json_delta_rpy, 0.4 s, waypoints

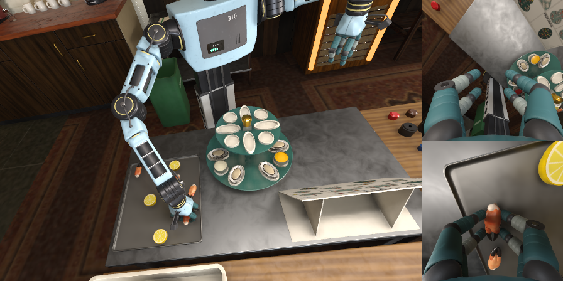R 511 -394 27, 0 0 -100, -52 -86 0, 20, tips 19 -17 130, 19 19 131, -19 18 131, -19 -18 131. L 403 293 403, 0 0 -100, 44 -90 0, 41, tips 18 29 131, 19 -28 132, -19 -28 131, -19 29 131. Base. Camera 864 -310 824, -63 14 -77, 39 91 -15

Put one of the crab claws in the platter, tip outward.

{"right": {"position": {"x": -13.6, "y": 64.3, "z": 138.0}, "rotation": {"roll": 0.2, "pitch": 0.3, "yaw": -14.4}, "grip": 0.04, "thumb": {"thumb_x": 0.0, "thumb_y": 10.3, "thumb_z": -3.4}, "index": {"index_x": 0.0, "index_y": -16.4, "index_z": -5.7}, "middle": {"middle_x": 0.0, "middle_y": -16.5, "middle_z": -6.3}, "ring": {"ring_x": 0.0, "ring_y": 15.2, "ring_z": -5.6}}, "left": {"position": {"x": -0.2, "y": -0.1, "z": 0.1}, "grip": 0.37, "index": {"index_x": 0.0, "index_y": -0.3, "index_z": 0.0}, "middle": {"middle_x": 0.0, "middle_y": 0.2, "middle_z": 0.0}, "ring": {"ring_x": 0.0, "ring_y": -0.6, "ring_z": 0.0}}}
